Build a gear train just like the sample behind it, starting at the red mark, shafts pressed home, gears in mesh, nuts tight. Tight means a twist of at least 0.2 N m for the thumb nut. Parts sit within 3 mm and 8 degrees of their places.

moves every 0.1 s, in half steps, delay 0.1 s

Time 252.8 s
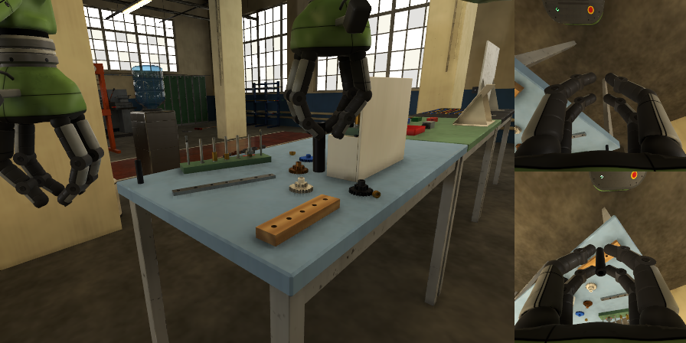C516 R524513349499600509401500489011t518487647i518513646m482514647r482487646e545484277 L437530338500600505401500489012t518514647i518486647m482486647r482514646e447498265

B501509493
B501509493
B500509493
B500510493
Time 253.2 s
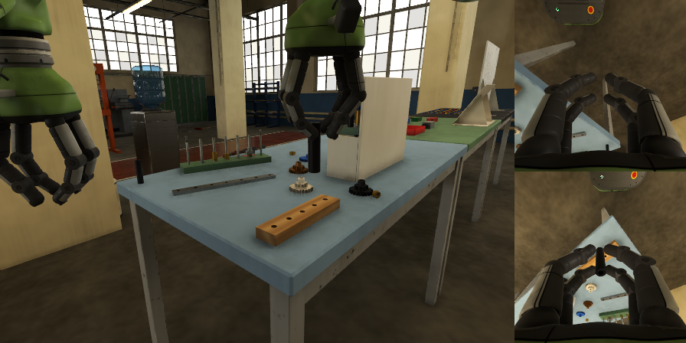C516 R522513348499600509400500491011t518487647i518513646m482514647r482487646e542484276 L434530339500600505400500491012t518514647i518486647m482486647r482514646e443498266

Rr500518493 B501510493
B502510493
Rm500481491 B501510492
Rm500481491 B501510492
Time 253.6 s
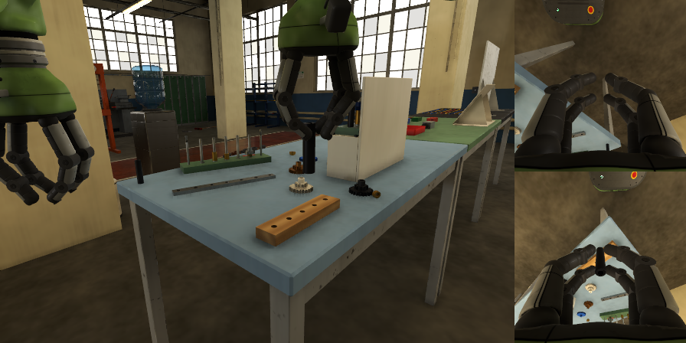C516 R520513348500600509400500494011t518487647i518513646m482514647r482486647e538484275 L432530340500600505400500494012t518514647i518486647m482486647r482514646e439498267

B501511492
B501511492
Rr500519492 B501511491
B501511491
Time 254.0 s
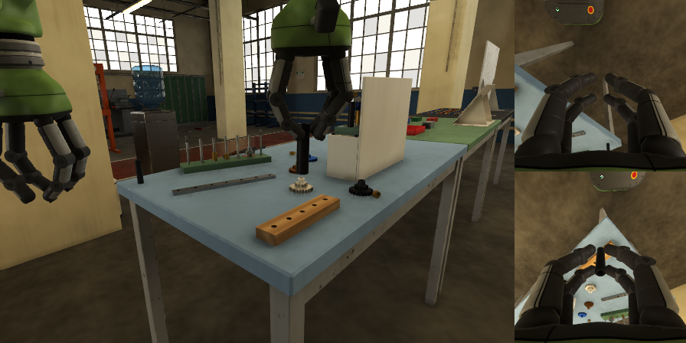C516 R518513347500600509400500496011t518487647i518513646m482513646r482486647e534484274 L430530342500600505400500496012t518514647i518486647m482486647r482514646e435498269

B501512491
B501512492
B501512491
B501512491
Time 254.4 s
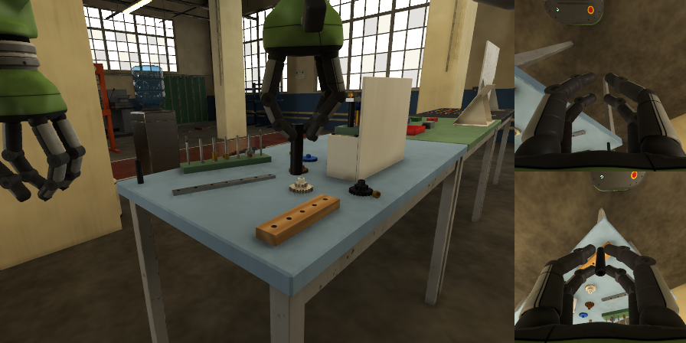C516 R515513346500600509400500498011t518487647i518513646m482513646r482486647e529484273 L427530343500600505400500498012t518514647i518486647m482486647r482514646e430498270

B501513491
Rr500519491 B502513491
B502513490
B501513490
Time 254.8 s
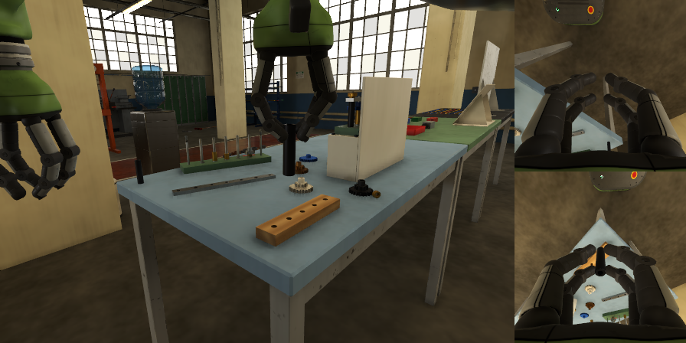C516 R512513346500600509400500502011t518487647i518513646m482513646r482486647e524484272 L424530345500600505400500501012t518514647i518486647m482486647r482514646e425498272

B501514490
B501514490
B501514489
B501514489
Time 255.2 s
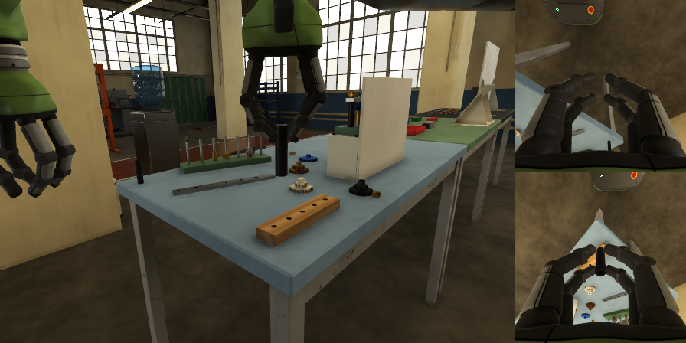C516 R509513345501600509400500504011t518487647i518513646m482513646r482486647e519484271 L421530347500600504400500504012t518514647i518486647m482486647r482514646e420498274

Rm500482492 B502514489
B502514490
B502514489
B501515489
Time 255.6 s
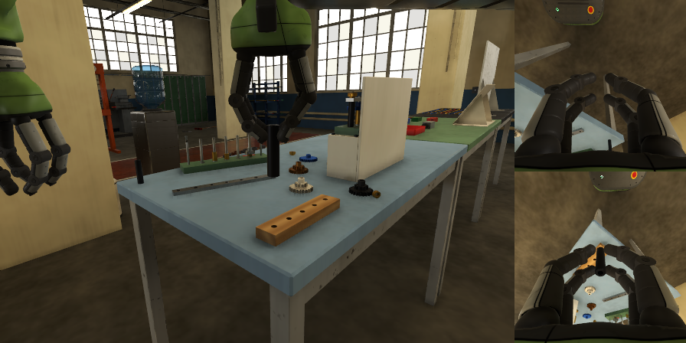C516 R506513345501600509400500507011t518487647i518513646m482514646r482486647e513484270 L418530349501600505400500507012t518514647i518486647m482486647r482514646e415498277

B501515489
B501515489
B502515488
B502515488
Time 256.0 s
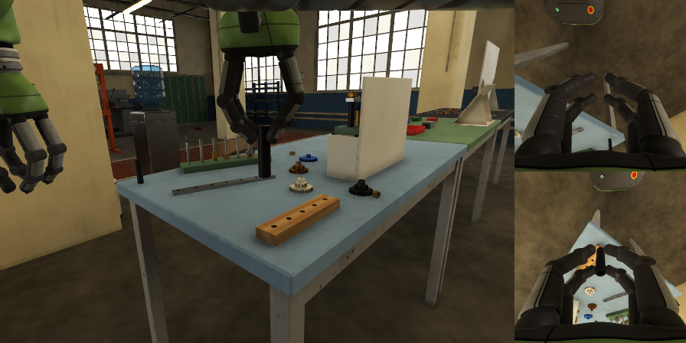C516 R503513344501600509401500511011t518487647i518513646m482514646r482486647e507484269 L415530352501600504401500511012t518514647i518486647m482486647r482514646e409498279

B502516489
Rr500519491 B501516489
B501516488
B502516488
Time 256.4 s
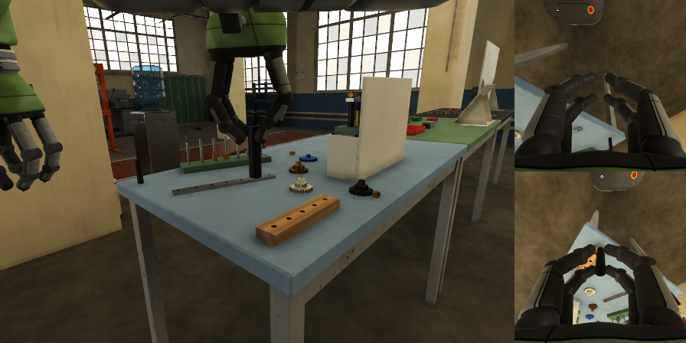C516 R499513344502600509401500515011t518487647i518513646m482514646r482486647e501484269 L411530355501600504401500515012t518514647i518486647m482486647r482514646e403498282

B502516488
B502516488
B502516488
B502517487
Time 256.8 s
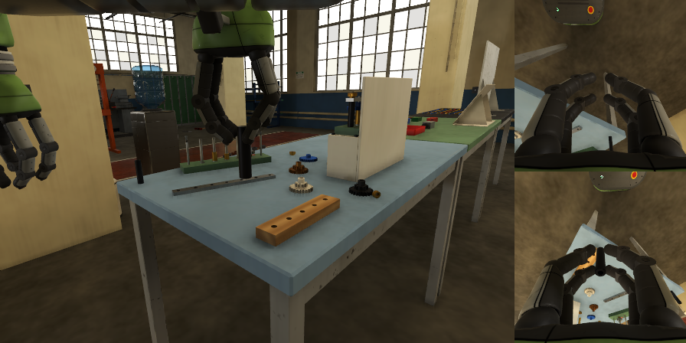C516 R495513344502600509402500518011t518487647i518513646m482514646r482486647e495484269 L408530358501600504402500518012t518514647i518486647m482486647r482514646e397498286

B501517487
B501517488
B502517488
B502517487
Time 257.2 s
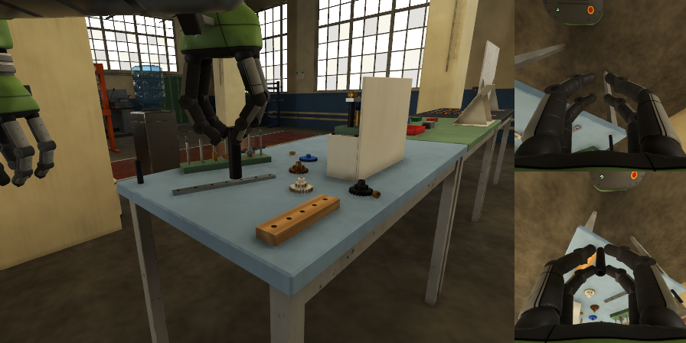C516 R492513344502600509402500522011t518487647i518513646m482514646r482486647e488484269 L405530361501600504402500522012t518514647i518486647m482486647r482514646e391498290

B502517487
B502517487
B502517487
B502517487
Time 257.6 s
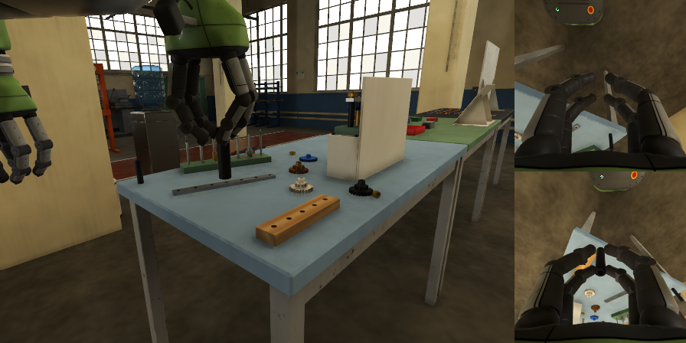C516 R488513344503600509403500526011t518487647i518513646m482514646r482486647e481484269 L402530365501600504403500526012t518514647i518486647m482486647r482514646e386498294

B502518487
B501518487
B501518487
B502518487
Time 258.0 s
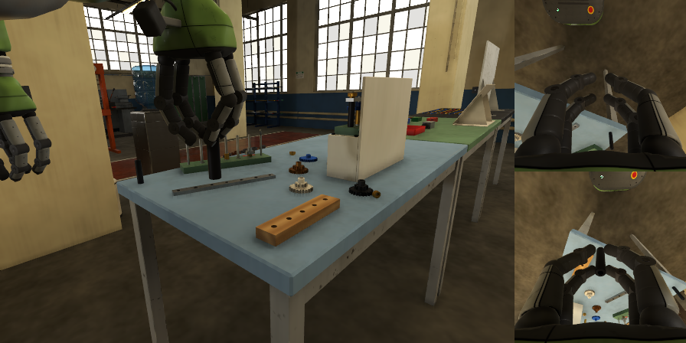C516 R483513344503600509405500530011t518487647i518513646m482514646r482486647e474484270 L399530368502600504404500530012t518514647i518486647m482486647r482514646e380498298

B502518486
B502517486
B502517487
B502518487
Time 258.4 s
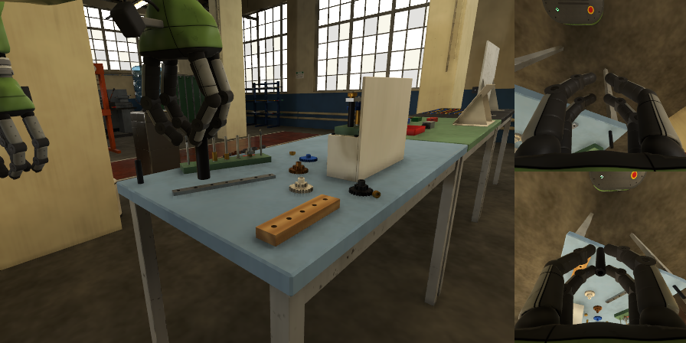C516 R480513344503600509406500534011t518487647i518513646m482514646r482486647e467484271 L396530372502600504406500533012t518514647i518486647m482486647r482514646e374498303

B502518487
B502518486
B502518486
B502518486
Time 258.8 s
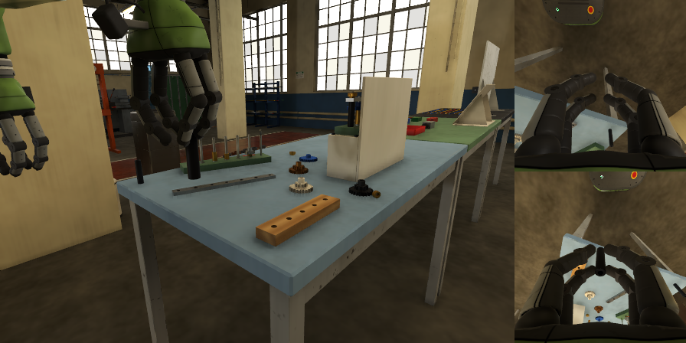C516 R476513345504600508407500537011t518487647i518513646m482514646r482486647e460484272 L393530376502600504407500537012t518514647i518486647m482486647r482514646e368498308

B502518487
B501518487
B501519486
B502519486
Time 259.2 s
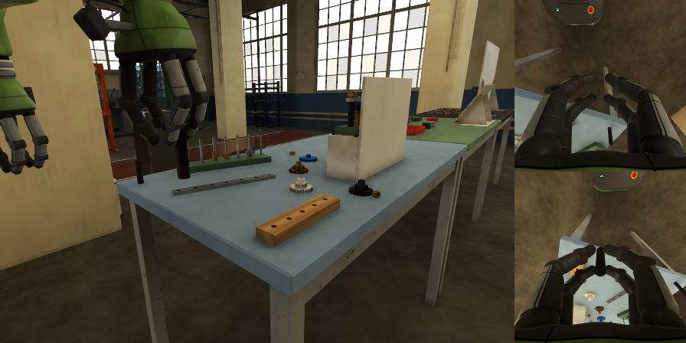C516 R472513346504600508409500541011t518487647i518513646m482514646r482486647e453484273 L390530380502600504409500541012t518514647i518486647m482486647r482514646e363498313

B502518487
B502518487
B502518486
B502518486
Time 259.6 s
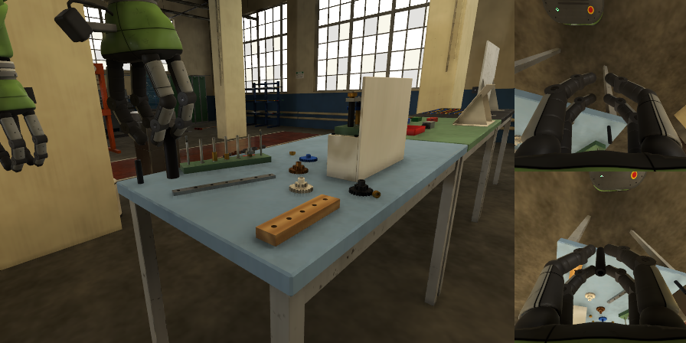C516 R467513347504600508411500545011t518487647i518513646m482514646r482486647e446484275 L388530385502600504411500545012t518514647i518486647m482486647r482514646e357498318

B502518487
B502519487
B502518486
B502518486
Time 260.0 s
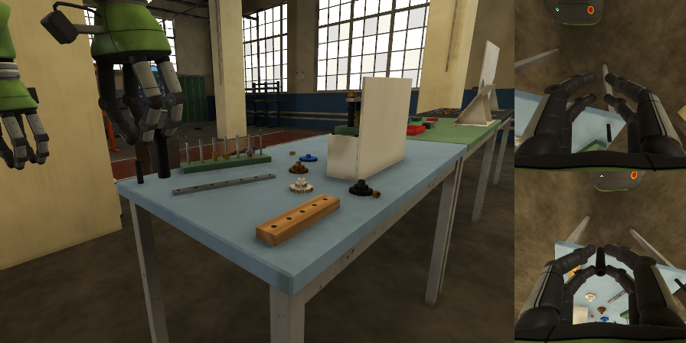C516 R464513348504600508412500548011t518487647i518513646m482514646r482486647e439484277 L386530388502600504412500548012t518514647i518486647m482486647r482514646e352498324

B502518486
B501518487
B501518487
B502518487
